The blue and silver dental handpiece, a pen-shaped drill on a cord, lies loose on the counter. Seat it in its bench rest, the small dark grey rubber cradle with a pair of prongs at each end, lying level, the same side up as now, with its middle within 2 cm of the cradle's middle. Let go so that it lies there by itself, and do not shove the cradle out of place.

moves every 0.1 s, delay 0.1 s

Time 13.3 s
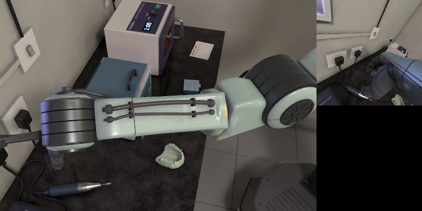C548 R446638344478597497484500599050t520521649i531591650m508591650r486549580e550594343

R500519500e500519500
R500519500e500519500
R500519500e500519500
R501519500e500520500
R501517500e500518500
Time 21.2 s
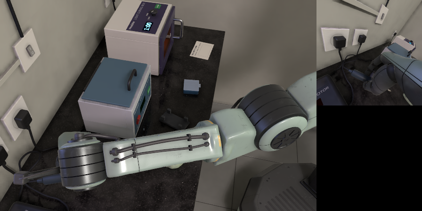C548 R447661344478597497484500599019t520537649i531574650m508575649r486551568e550610343

hold
hold
hold
hold
R503499500
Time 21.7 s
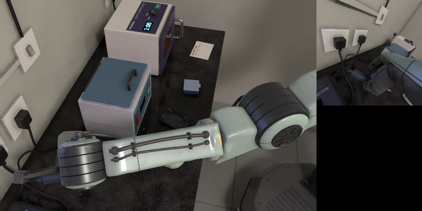C548 R447661344478597497484500599019t520537649i531574650m508575649r486551568e550608343

R506499501500501500500
R511499501
R515499501500501501500
R520500503500502501500
R524500504500503500500
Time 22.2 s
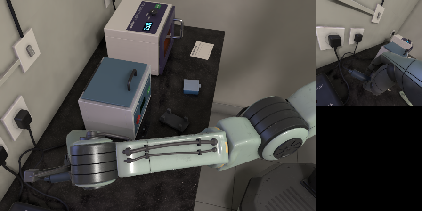C548 R454661345477597497486500599019t520537649i531574650m508575649r486551568e556622344

R527500505500503499500
R528500505500503500500
R527500505500503500500
R525500505500503499500
R521500505500503499500
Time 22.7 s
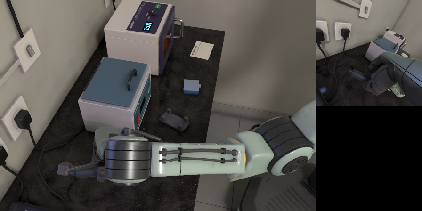C548 R467661348476597498491500600019t520537649i531574650m508575649r486551568e563635345

R516500504500503500500
R511499503
R507499502501501499500
R503499501
hold
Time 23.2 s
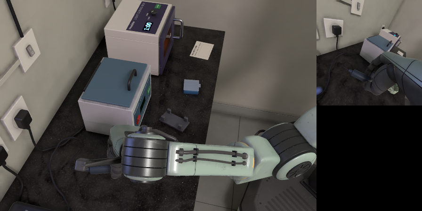C548 R474661349477597499494500600019t520537649i531574650m508575649r486551568e567641346

hold
hold
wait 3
R500500500e501496501
Re502494501
Re503493501
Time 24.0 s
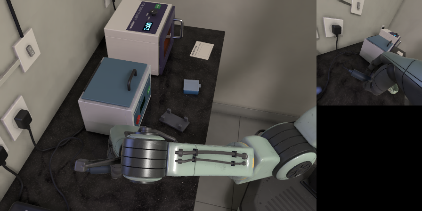C548 R474661349477597499494500600019t520537649i531574650m508575649r486551568e567640346

Re503493501
Re503492501
Re504491502
Re504489502
Re504488502
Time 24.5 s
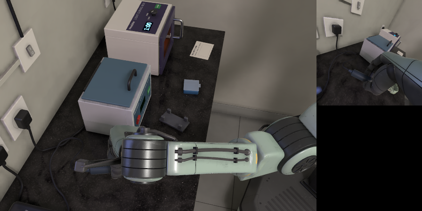C548 R474661349477597499494500600019t520537649i531574650m508575649r486551568e569636347

Re504487502
R501500500e505486502
Re505485502
Re504484502
Re504484502
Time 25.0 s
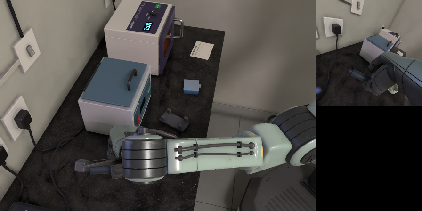C548 R474661349477597499494500600019t520537649i531574650m508575649r486551568e572626348

Re503484502
Re503484501
Re503483501
Re502482501
Re502482501
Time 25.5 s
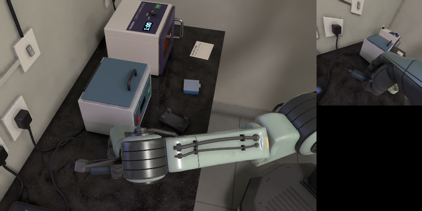C548 R474661349477597499494499600019t520537649i531574650m508575649r486551568e573619348

Re502482501
Re501481501
Re501480501
Re501480501
Re500480500
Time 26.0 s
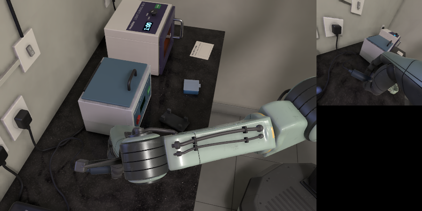C548 R474661349477597499494499600019t520537649i531574650m508575649r486551568e574608348

Re500483500
R500498500e499486500
Re499489500
Re500490500
Rt501518495r500501499
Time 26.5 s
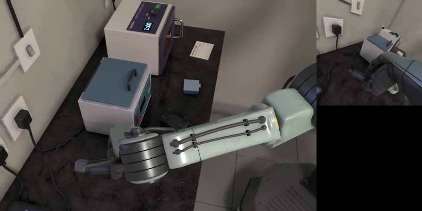C548 R474661349477597499494500600019t520537649i531574650m508575649r486551568e573599348

R500498500e500494500
Re500495500
hold
hold
hold
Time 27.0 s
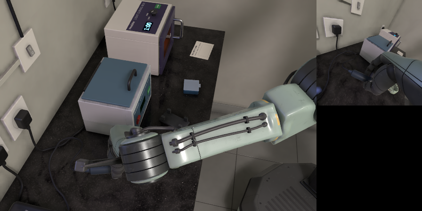C548 R474661349477597499494500600019t519537649i531574650m508575649r486552567e573596348

R503498501500501500500
R507499502
R511499503500502500500
R514499504500502501500
R518499506500503501500
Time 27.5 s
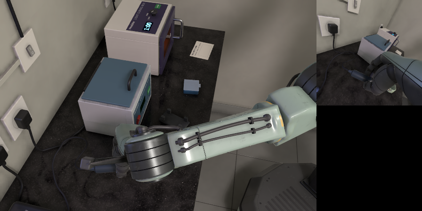C548 R477661350477597500497500600019t519537649i531574650m508575649r486552567e575599349

R522501507500504500500
R523500508500505500500
R524501509500505500500
R523501509500505500500
R523500510500505500500t503519494
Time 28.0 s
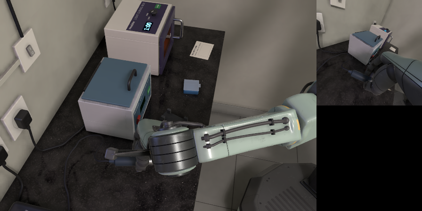C548 R490662355476597501505500600019t518537649i531574650m508575649r486552567e587609353

R522500510500505500500
R521501511500505499500
R520501511500505499500
R520501511501505500500
R519500511501506500500
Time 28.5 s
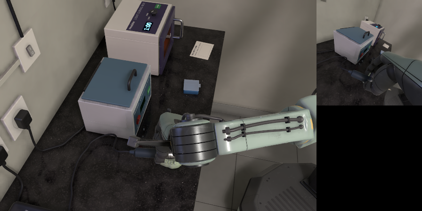C548 R501662361476597503514500599018t519537648i531574650m508575650r486552567e594614356

R518500512500506500500
R516501513500505500500
R516501513500505500500
R515501512500506500500
R513501513501506500500t505518495m500491496
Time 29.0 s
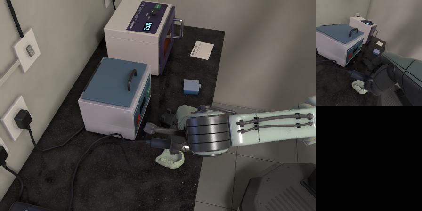C548 R510663368476597505524501597018t518537648i531574650m508576650r486552567e601618360

R513501514501506499500
R512501514500506500500
R510501514500507500500
R509502514501507500500
R507502514501506500500
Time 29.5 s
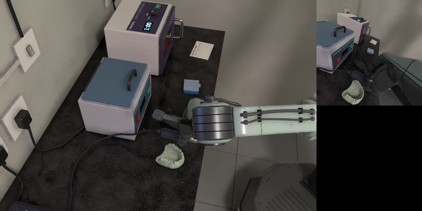C548 R516664375477597508535500594019t519537649i531574650m508575649r486552567e605620362

R506501515500506500500
R504500515500507500500
R503501516500507500500
R501501516501507500500
R500502516501507500500t507519494
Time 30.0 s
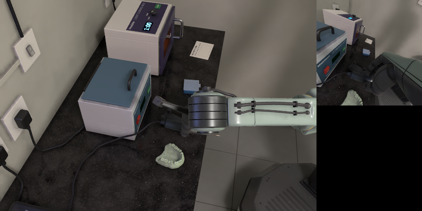C548 R519665384478597511545500589018t517537648i531573650m508576650r486552567e605621365

R499502515500507500500
R498501515500506500500
R497501513500505500500
R497500510500504500500
R498500507501504500500
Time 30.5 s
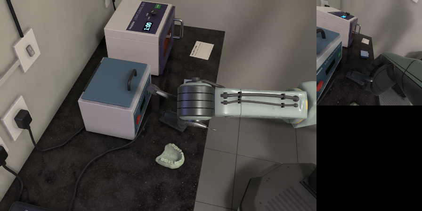C548 R518666391479597513554500584018t518537648i531573650m508576650r486552567e601619367

R498500504
R499500502t508519494
hold
hold
hold
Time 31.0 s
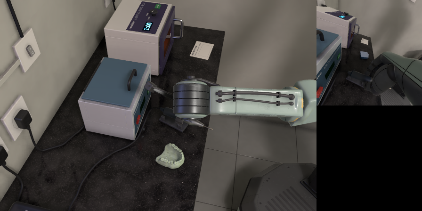C548 R517667393480597515557499582019t520537648i531573650m508575649r486552567e600619368

hold
hold
hold
R500499501
R499499502
R498499503500501501500
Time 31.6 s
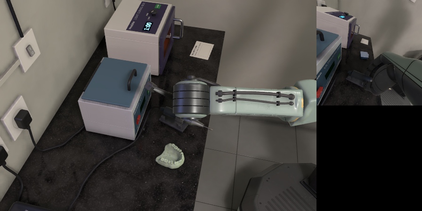C548 R517667393480597515557499582019t520537648i531574650m508575649r486552567e600619368

R497500504
R497500505500501501500
R498500505
R498500505501502501500
R497501504
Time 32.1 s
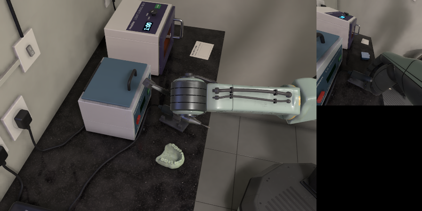C548 R515667396479597515558500582019t520537648i531574650m508575649r486552567e599618369

R497501504
R497501505500501500500
R498501505
R498501504501502501500
R498501504
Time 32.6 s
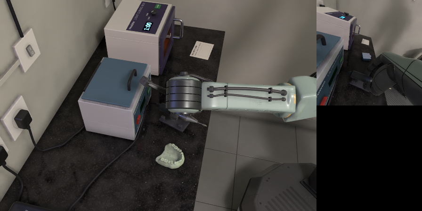C548 R514668398478596516560500580019t520537648i531574650m508575649r486552567e597617369

R497501504
R497502504500501501500
R498502504
R499503504
R498503504501501500500
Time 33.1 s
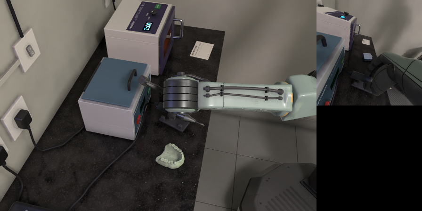C548 R512670400478596516560500580019t519537648i531573650m508575649r486552567e595617370

R498502503501502501500
R499502502
R500502501
R500501501
hold
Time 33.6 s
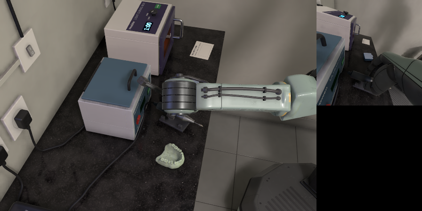C548 R512671401477596517561500579019t519537648i531573650m508576649r486552567e595616370

hold
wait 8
Rt508518495i498489496m499490496
hold
hold
R500501501
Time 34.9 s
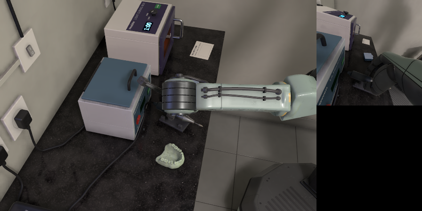C548 R512671401477596518561500579019t519536648i530573650m508575649r486552567e595616370

R499502501500501499500
R499502501499502499500
hold
R500502501500502499500
R500502501
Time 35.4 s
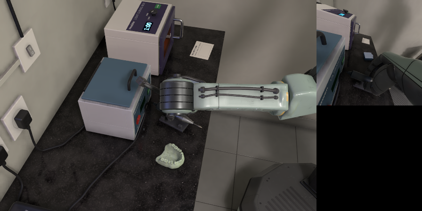C548 R511672401478596517562500578019t519536648i530573650m508575649r486552567e594616370

R499502500499501499500
hold
R500501501
R500502501500501500500
R500503501
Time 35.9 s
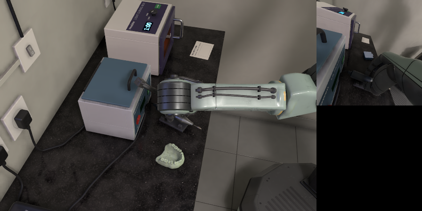C548 R511673401480596517563500578019t519536648i530573650m508575649r486552567e592615370

R500502500
R500502500
R500502500
R500502501
R500502501
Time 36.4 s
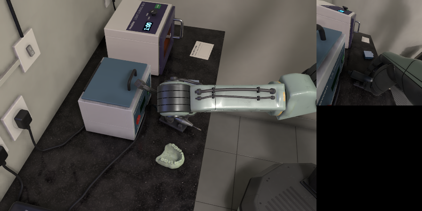C548 R511675401480596517563500577019t519536648i530573650m508575649r486552567e592615370

R500502501
R500502500
R500502500
R500502500
R500502501
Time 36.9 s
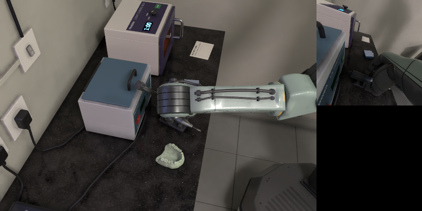C548 R511676402479596517563500577018t519536649i530573650m508575649r486552567e592615370

hold
R500499500
hold
R500500500
hold
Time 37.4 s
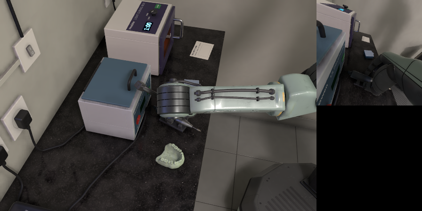C548 R511676401480596517563500577018t519536649i530573650m508575649r486552567e592615370

hold
hold
hold
hold
Rt508519495i499491497m499491496
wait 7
Rt507517496m499492497
Rt506513497i499494498m500495498
Rt505510498i499495499m500496499
Rt504508498i499496499m500497499
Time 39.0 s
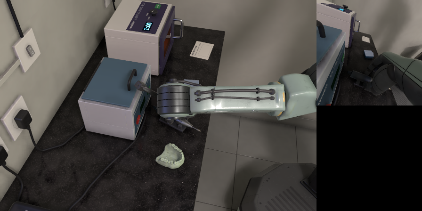C548 R511676401480596517563500577019t520536649i531573650m507575649r486552567e592615370

Rt503507498i499497499m500498499
Rt502506499r500499501
Rt502505499i500497499m500498499r500499503
Ri500498499
Rt502505499r500499503
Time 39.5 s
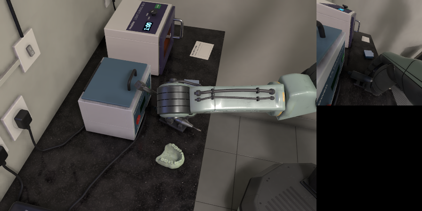C548 R511676401480596517563500577020t519535649i531573650m508576649r486551568e592615370

Rm500499499r500499503
Rm500499500r500499503
Rt502504499
Rr500500502
hold
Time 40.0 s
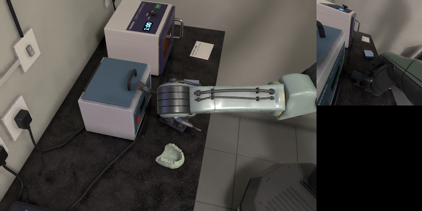C548 R511676401480596517564500577021t519535649i531574650m508576650r486550573e592615370

Ri500498500
hold
Rt501503500
Rt500501500i500499500m500499500
Rt500499500i500500499m500501500
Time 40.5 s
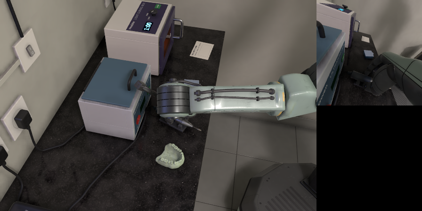C548 R511676401480596517564500577021t519535649i531574650m508576650r486550574e592615370

Ri500501500
Rt500499500i500502500m500502500
hold
Rt501497500i500503500m500504500
Rt501494500i500508500m500508500r500499502
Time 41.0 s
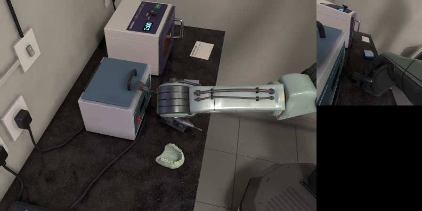C548 R511676401480596517564500577024t519533649i531576650m508578650r486550574e592615370

Ri500508500m500508500r500499503
Rt500498500m500504500r500499504
hold
Rm500499500r500500502
R500500500
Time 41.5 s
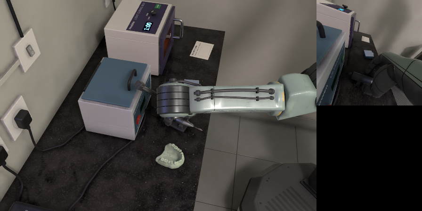C548 R511676402480596517564500577037t520528649i531584650m508585650r486549579e592615370

hold
hold
R500499500
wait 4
R501499500
hold
hold
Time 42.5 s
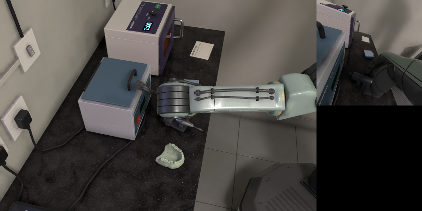C548 R511676402480596517564500577037t520528649i531584650m508585650r486549579e592615370

hold
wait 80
R500498500t500497500i499503500m500502500
R499496500t500494500i499506500m500506500
R500493500t500491500i500509500m500509500
R500490500t500489500i500510500m500511500
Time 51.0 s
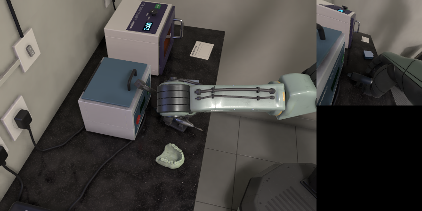C548 R511675402480596517564500577042t520525649i530587650m508587650r486549579e592615370

R500487500t500489500i500511500m500511500
R500484500500499500500t500489500i500511500m500511500
R501482500500496500500t500489500i500511500m500510500
R501482500500493500500t500489500i500510500m500510500
R501482500500491500500t500489500i500510500m500511500
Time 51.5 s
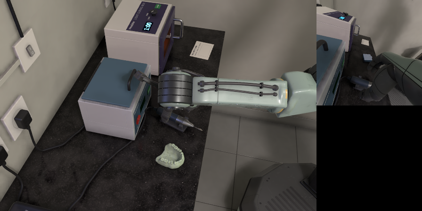C548 R511667402479596516561500579077t519509649i531605650m508605650r486549579e593615370

R502482500500489500500t500489500i500510500m500511500
R503482500501488500500t500489499i500510500m500511500
R503482500501488500500t500490498i500507500m500510500
R502482500500488500500i500505499m500507500
R502482500500488500500t500496499i500504499
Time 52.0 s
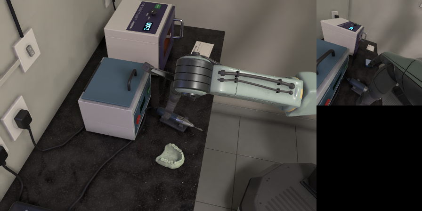C548 R512657401476596512544500590112t519491648i531622650m508622650r486549579e600619371

R502482500500488500500
R502482500500487500500
R502482500500487500500
R502481500500487500500
R502482501500487500500
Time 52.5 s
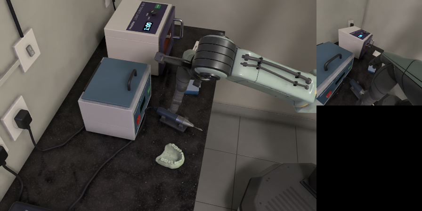C548 R513645401474597505518500598115t519487647i531625649m508625650r486549579e607622372

R502482501500486501500
R502482500500486501500
R502484500500488500500
R501486500501490500500
R501489500501491500500
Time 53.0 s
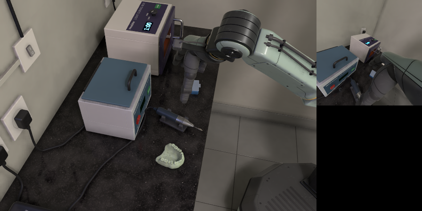C548 R514637401474596499495500600115t519487647i531626649m508625650r486549579e611623373

R501493500500494500500
R500495500499497500500
R500498500500498500500
hold
hold
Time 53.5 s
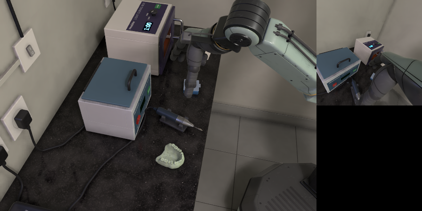C548 R515633401474596496485500599115t519487647i531626649m508625650r486549579e612624373

hold
hold
hold
hold
hold
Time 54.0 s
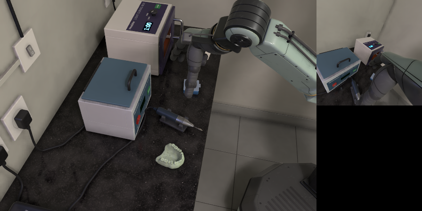C548 R515633401474596496485500599115t519487647i531626649m508625650r486549579e612624373

hold
hold
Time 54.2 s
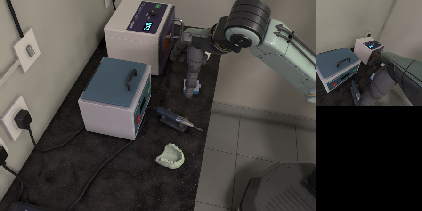C548 R515633401474596496485500599115t519487647i531626649m508625650r486549579e612624373

hold
hold
hold
hold
hold
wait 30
done
